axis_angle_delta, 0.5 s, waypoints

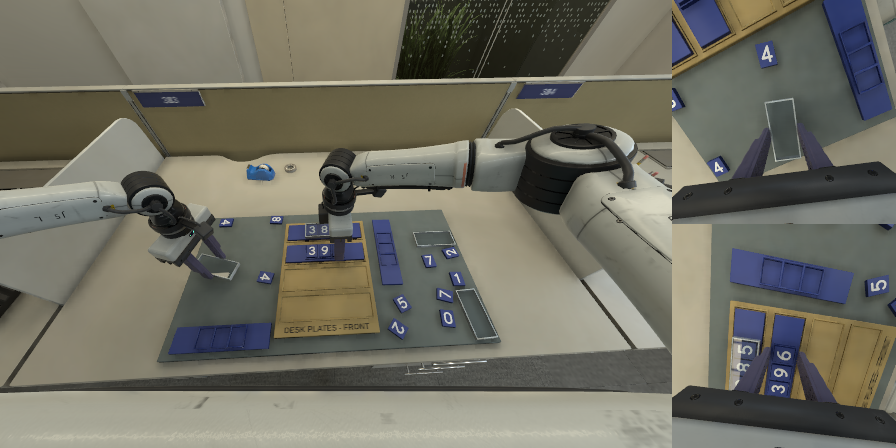R 471 -6 54, 0 0 -100, -100 -6 0, 49. L 422 321 44, 0 0 -100, -97 25 0, 48. Base. Head 0 52. Camera 145 0 573, 61 0 -79, 0 -100 0

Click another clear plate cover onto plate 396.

right position: 0.7 -5.8 1.9; rotation: 0.00 0.00 1.00 35.6
left position: 1.5 -9.4 3.8; rotation: 0.00 0.02 1.00 5.6; gripper: 3.9
base: 0.0 0.0 0.0
